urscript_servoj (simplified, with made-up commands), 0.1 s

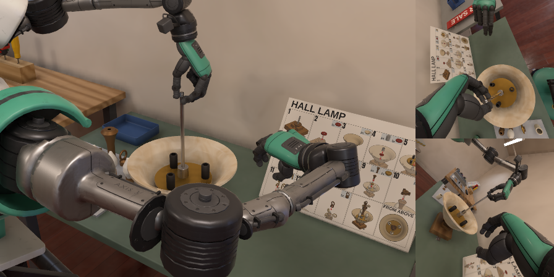R joints 83 83 -82 86 160 -70 -108, 491 -340 992, 34 47 -81, 0 86 50, 28, tips 15 25 124, 24 68 125, 6 69 125, -10 40 66, -21 39 60. L joints 120 7 -97 69 112 -83 1, 491 -68 1075, -21 37 -90, -44 79 43, 6, tips 18 -38 124, 24 -59 125, 6 -59 124, -10 -43 56, -22 -42 51. Torso joints 236. Base. Camera -200 -813 1504, 64 61 -47, 69 -72 1
right: servoj([1.4504, 1.4529, -1.4344, 1.4929, 2.7863, -1.2142, -1.8895])
right: rq_move(180)
right: set_thumb([0.015, 0.025, 0.124])
right: set_index([0.024, 0.068, 0.125])
right: set_middle([0.006, 0.069, 0.125])
right: set_ring([-0.010, 0.040, 0.066])
right: set_little([-0.021, 0.039, 0.060])
left: servoj([2.0881, 0.1150, -1.6843, 1.2060, 1.9488, -1.4413, 0.0226])
left: rq_move(238)
left: set_thumb([0.018, -0.038, 0.124])
left: set_index([0.024, -0.059, 0.125])
left: set_middle([0.006, -0.059, 0.124])
left: set_ring([-0.010, -0.043, 0.056])
left: set_little([-0.022, -0.042, 0.051])
set_torso([0.236])
set_base([0.000, 0.000, 0.0000])

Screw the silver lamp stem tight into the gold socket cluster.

right: rq_move(179)
right: set_index([0.024, 0.067, 0.125])
left: servoj([2.1497, 0.1336, -1.7579, 1.2681, 1.9144, -1.4156, 0.5581])
left: rq_move(239)
left: set_thumb([0.018, -0.037, 0.124])
left: set_middle([0.006, -0.057, 0.124])
left: set_little([-0.021, -0.042, 0.051])
